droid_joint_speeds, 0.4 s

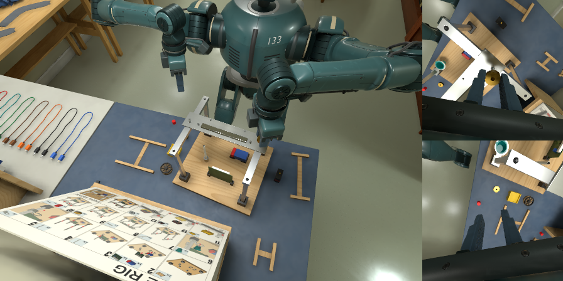R joints 128 58 -91 133 -62 97 -43, 302 -200 262, 13 -1 -99, 86 49 11, 29. L joints 122 28 -98 92 -62 97 -2, 442 101 282, 0 1 -100, 91 42 1, 24. Torso joints 345. Base. Camera 775 105 805, -47 -22 -86, -32 94 -6

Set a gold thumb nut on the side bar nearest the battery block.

[0.00, 0.00, 0.00, 0.00, 0.00, 0.00, 0.00, 0.74, -0.02, 0.01, -0.01, 0.03, -0.02, -0.03, 0.01, 1.00, 0.000, 0.000, 0.000, 0.000]
